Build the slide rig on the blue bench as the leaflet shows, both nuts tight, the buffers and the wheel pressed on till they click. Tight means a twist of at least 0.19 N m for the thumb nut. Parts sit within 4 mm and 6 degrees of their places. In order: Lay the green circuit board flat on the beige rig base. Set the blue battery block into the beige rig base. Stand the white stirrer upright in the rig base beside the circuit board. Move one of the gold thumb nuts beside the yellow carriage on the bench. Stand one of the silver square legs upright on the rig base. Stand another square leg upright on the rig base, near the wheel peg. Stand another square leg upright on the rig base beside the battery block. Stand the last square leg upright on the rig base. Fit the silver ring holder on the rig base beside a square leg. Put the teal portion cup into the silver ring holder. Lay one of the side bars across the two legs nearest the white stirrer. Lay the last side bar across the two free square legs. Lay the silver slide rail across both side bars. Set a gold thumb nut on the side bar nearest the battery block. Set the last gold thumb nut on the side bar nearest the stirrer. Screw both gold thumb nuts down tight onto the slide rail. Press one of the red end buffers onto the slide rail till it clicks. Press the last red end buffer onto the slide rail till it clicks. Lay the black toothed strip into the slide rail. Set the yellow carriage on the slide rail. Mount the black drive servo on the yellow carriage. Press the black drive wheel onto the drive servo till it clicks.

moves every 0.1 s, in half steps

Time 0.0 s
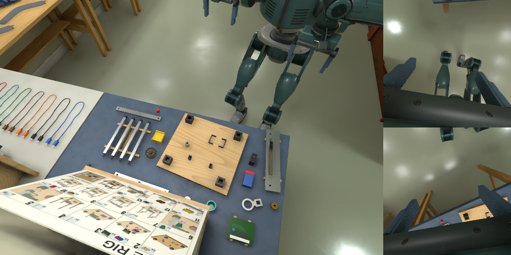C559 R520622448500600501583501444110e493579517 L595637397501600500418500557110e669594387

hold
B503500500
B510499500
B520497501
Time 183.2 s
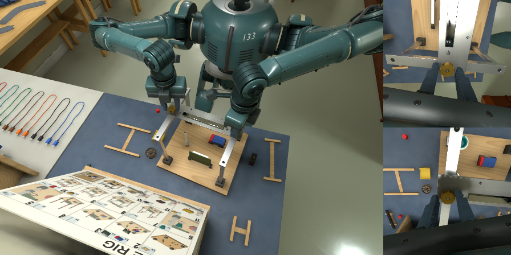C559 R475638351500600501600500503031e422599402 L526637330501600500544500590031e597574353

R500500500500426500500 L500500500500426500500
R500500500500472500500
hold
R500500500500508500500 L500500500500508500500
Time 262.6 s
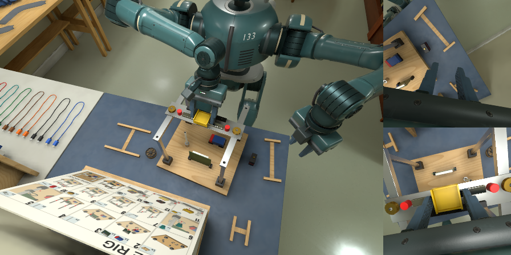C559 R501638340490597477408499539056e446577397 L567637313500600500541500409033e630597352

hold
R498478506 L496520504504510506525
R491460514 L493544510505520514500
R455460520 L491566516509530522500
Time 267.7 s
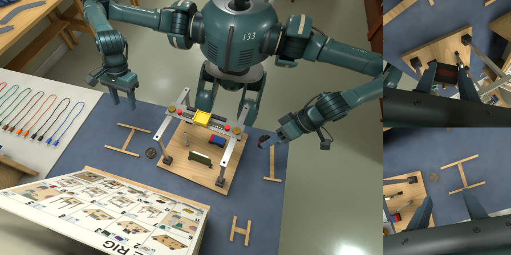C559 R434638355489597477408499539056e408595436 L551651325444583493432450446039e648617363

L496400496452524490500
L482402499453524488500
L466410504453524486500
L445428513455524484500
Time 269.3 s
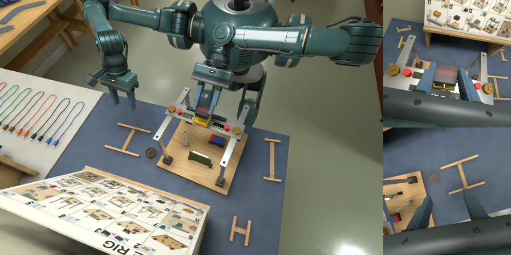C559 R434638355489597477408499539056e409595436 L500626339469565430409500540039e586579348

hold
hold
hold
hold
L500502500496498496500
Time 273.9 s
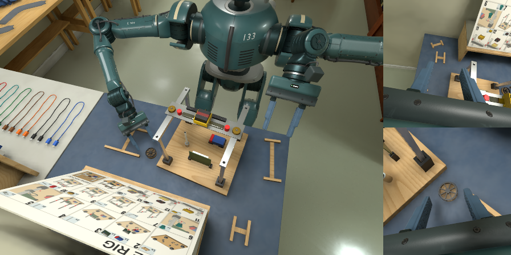C559 R443688342536577448417500444060e402622440 L546615314470564429408501540049e636595358

R502506496
hold
L500500500
R500502498
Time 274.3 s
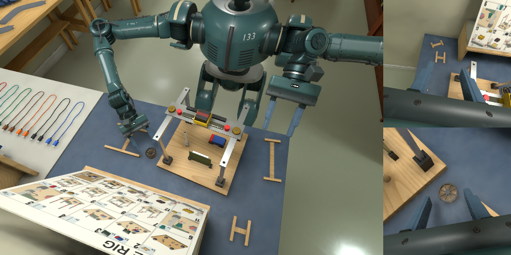C559 R443689342537577448418500443060e402622439 L546615314470564429408501540049e636595358

R504508494
R508518490
R511524485
R511526483
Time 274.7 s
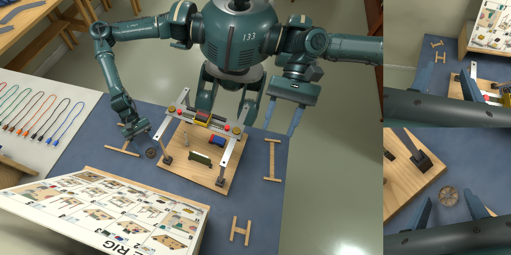C559 R445693340537577448418501443060e403623436 L546615314470564429408501540049e636595358

R511522485
R509518488
R504510494
hold
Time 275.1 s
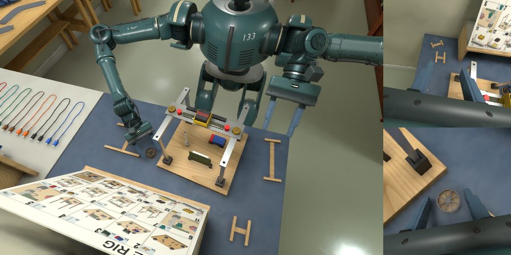C559 R447696338537577448418501443060e403624432 L546615314470564429408501540049e636595358

hold
R500500500500500500460
R500500500500500500460
R500500500500500500460
R500500500500500500460
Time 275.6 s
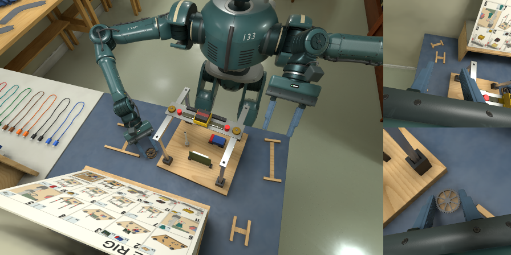C559 R447696338537577448418501443042e403624432 L546615314470564429408501540049e636595358

R500500500500500500490
R500500500500500500490
R500500500500500500490
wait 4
R500476500498500502500e500484504 L500500500500500500507
R502450500496496506500
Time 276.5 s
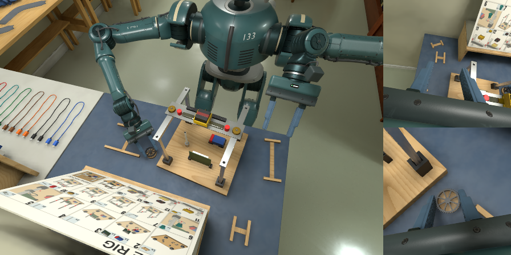C559 R447693337536577447418499443041e403623432 L546615314470564429408501540054e636595358

R508428500491486518500
R516424503486478529500
R520416505482472537500
R522412505480470541500
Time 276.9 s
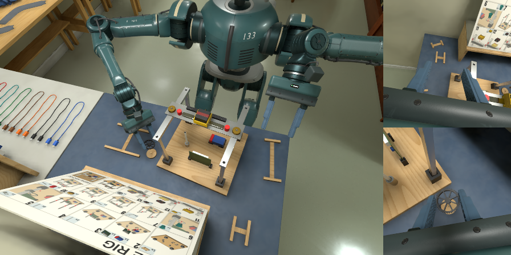C559 R450676338529578444432476431041e403616435 L546615314470564429408501540056e637595358

R522412505482468543500e506462504
R524412505484468545500
R524414505486468545500
R524414505486468545500
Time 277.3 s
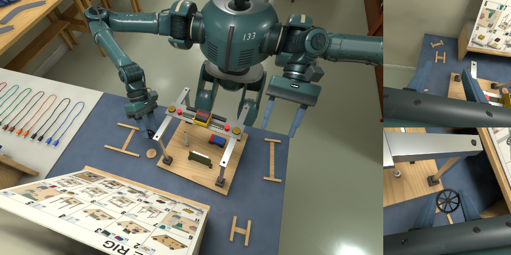C559 R454658339517577439461448424041e404609436 L546615314470564429408501540056e636595358

R522414505488468545500
R524412505490468546500e517450489
R526414505492468546500
R530416508494468548500
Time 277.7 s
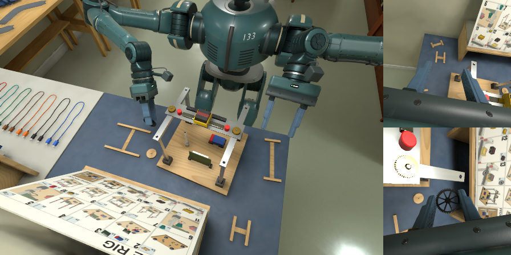C559 R459639340506576435500435424041e407599435 L546615314470564429408501540056e636595358

R538422510494470548500
R548426510496470548500
R559440515498470548500e541432472
R571458518500470548500
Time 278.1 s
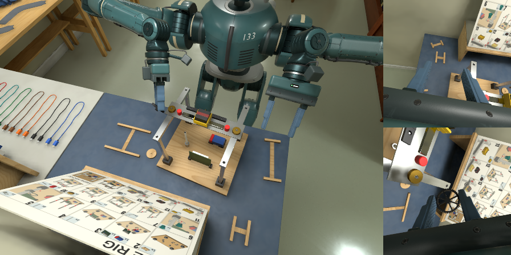C559 R470625343495574433539439431041e414587430 L546615314470564429408501540056e636595358

R577480520500472548500
R581496520502472548500 L498500502502500498500
R583510520504472548500 L479504511510500495500
R583518522506472548500e587440448 L457506524520500491500
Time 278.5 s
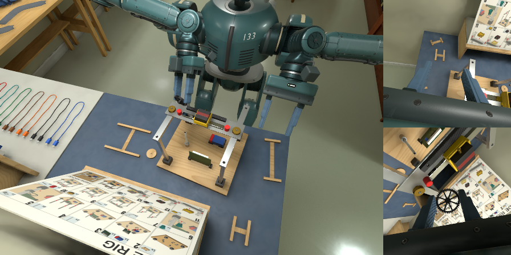C559 R487625348483570431571460442041e427574420 L544615316472568433408501540056e634594357

R577528520508472548500e595446451 L434512537533500486500
R573534520508472548500 L417514548541500480500
R567540517508476544500 L409516553547500478500
R559538513508480538500 L403514557549502478500
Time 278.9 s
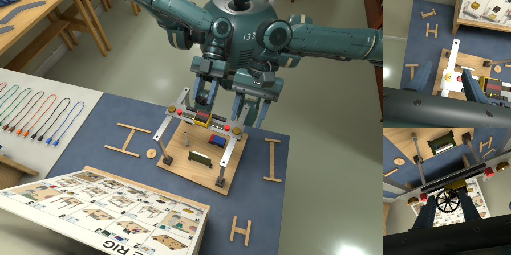C559 R502632353473566430589490456041e448564410 L526618326482589457408501540056e613584350

R538528498507486526500 L403514557549502478500e367474483
R515516485505492514500 L405512557549502478500
R501506486502496506500 L409512555547500478500
L419514550541500482500
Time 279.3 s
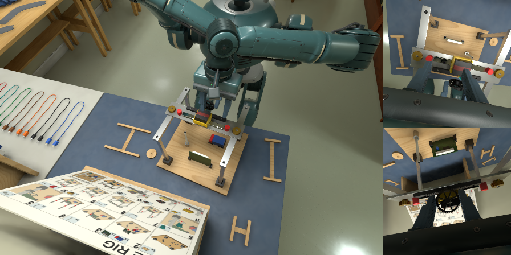C559 R506635351470565430592500461041e457564405 L506621337497600491409501541056e585581347

L446520533527500489500
R502500500 L471526519514500495500
L488520505
hold
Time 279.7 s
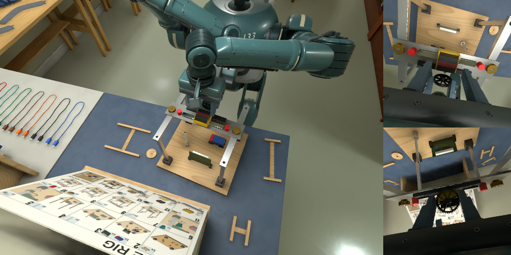C559 R506635351470564430592500461041e457564405 L500625341501600501409501541056e574584346

L500500500
hold
L500500500
R498500498 L500510500500502500500
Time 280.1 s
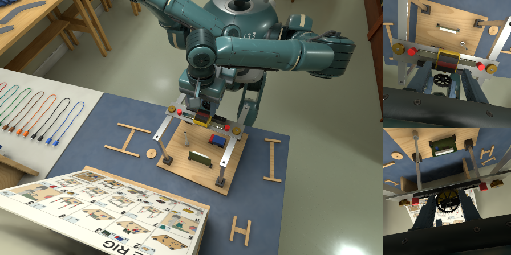C559 R506635351470565430592500461041e457564405 L500625341501600501409500541056e574584346

R498500496 L498522500500504502500
R498500494 L498530500
R498500494502502500500 L500530500
R496500496 L500524500
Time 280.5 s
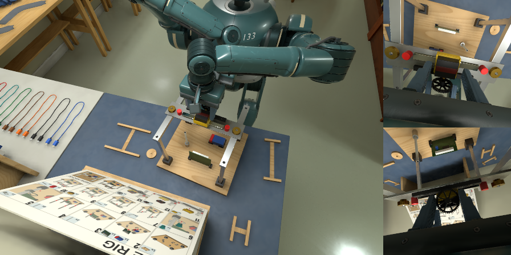C559 R505635350470565430592500460041e457564404 L500631341500600501410500543056e575587345

R496500496 L500516498
hold
L500502500
L500500502500500500460
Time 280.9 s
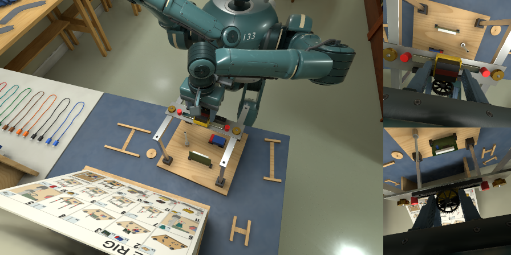C559 R505635349470565430592501460041e457564404 L500632341500600501410500543054e575588344

L500500502500500500460
L500500500500500500460
L500500500500500500460
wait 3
R500500500500502500500
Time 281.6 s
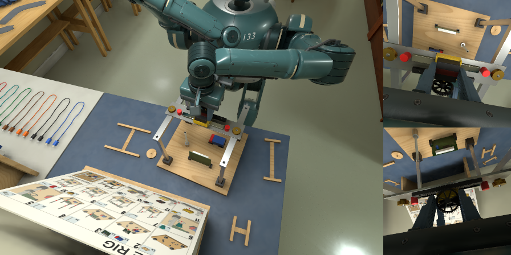C559 R505635349470565430592501460041e457564404 L500632341500600501409500542039e575588344

hold
R500500500498502500500
R498500498
R496500494
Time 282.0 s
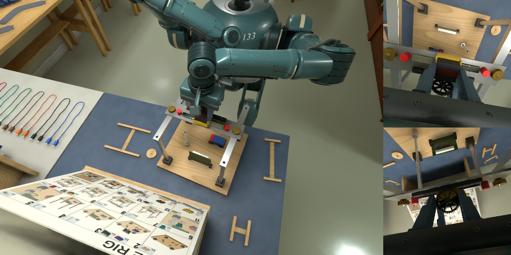C559 R505635349469564430591500459041e457564404 L500632341500600501409500543039e575588344

R496500492
R497500490
R496500492
hold
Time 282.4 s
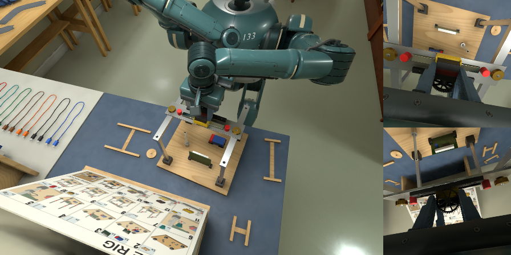C559 R504635347469565431591500459041e457565403 L500632341500600501409500543039e575588344

hold
R498500496 L502500502
R496500494 L504500504
R496500492 L504500508
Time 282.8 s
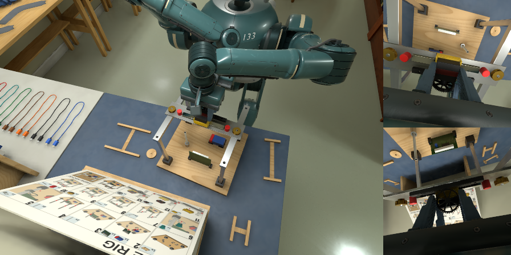C559 R504635347469565430591500460041e456565403 L500632341499600500409499542039e575588344

R495500490 L505500512
R493500488 L505500514502502498500e502492504
R491498486 L505500516
L505500516
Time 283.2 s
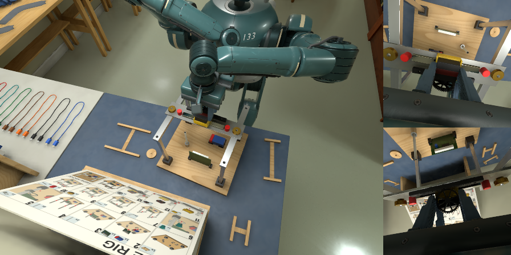C559 R504635347469565431592500460041e456565403 L500632341499600498409500542039e576586344

hold
R491500486
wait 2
R493500490 L503500512
R494500494 L502500508
R496500498 L500502504
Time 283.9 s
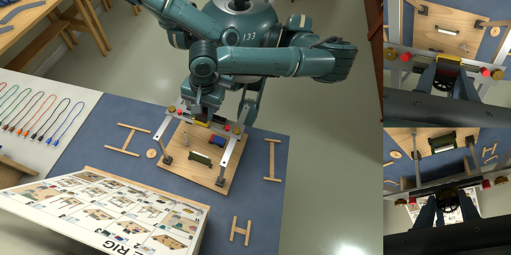C559 R504635347469565431591500459041e456565403 L500632341499600499409500542039e576586344

R498500500 L500502500
L500500500
hold
R500500502
hold
R500500500500500500510 L500500500500500498510
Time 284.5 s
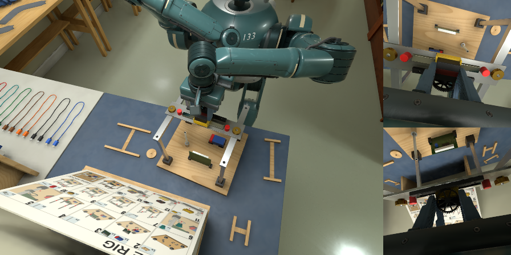C559 R504635347469565430591500459041e456565403 L500632341500600500410500543039e575587344

hold
hold
hold
hold
hold
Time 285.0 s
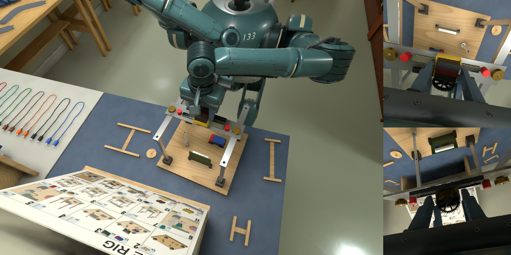C559 R504635347469565431591500459051e456565403 L500632341501600500410500543049e575587345

R505488514 L500480500
R509474528 L504460498
R494458540 L522442493
R470450545e459482558 L545434484
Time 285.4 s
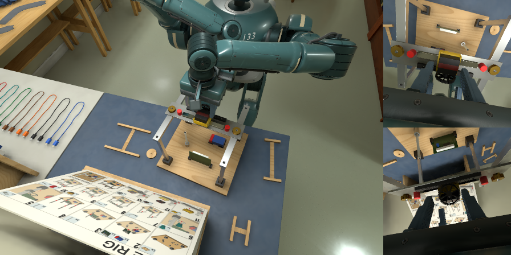C559 R504630352469565430591500459051e455563407 L502625340501600500410500543049e575584346

R448442547e436488575 L565430475
R435440549e424500580 L575432474e560476509
R436446543e426510574 L573438474e557468517
R444454535e439514565 L563446477e547468520
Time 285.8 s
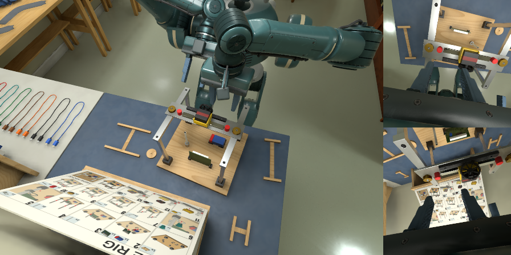C559 R492618361469565430591500459051e440562423 L516611335500600500410500543049e587579348

R457466528e454516548 L547460482e535472520
R469476520e465518524 L533472488e523478519
R484488509e480514507 L516486493500500500500e511486513
L506496496
